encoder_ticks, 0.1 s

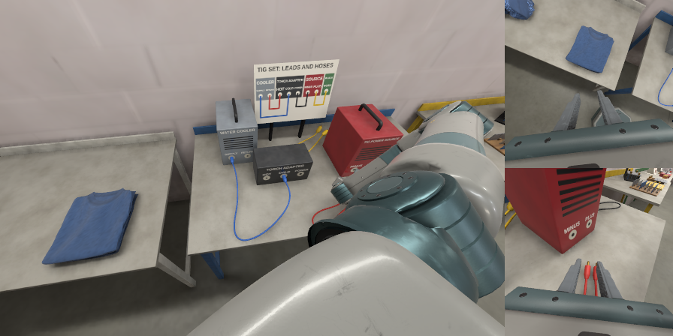R joints 32 82 -104 108 10 -78 -18, 223 -744 897, 5 -78 -62, -100 -6 0, 37. L joints 37 85 -31 131 -97 76 47, 481 416 1221, 35 -16 -92, 2 -98 18, 42. Torso joints 928. Base. Head -37 50. Camera 114 -47 1649, 51 -39 -77, -60 -80 0
2412,2979,867,3276,2164,1161,1848,37,2465,3018,1698,3539,948,2907,2588,42,928,0,0,2048,1626,2617

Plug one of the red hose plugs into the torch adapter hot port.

2407,2952,866,3247,2161,1150,1857,37,2466,3017,1698,3539,948,2908,2588,42,928,0,0,2048,1627,2617
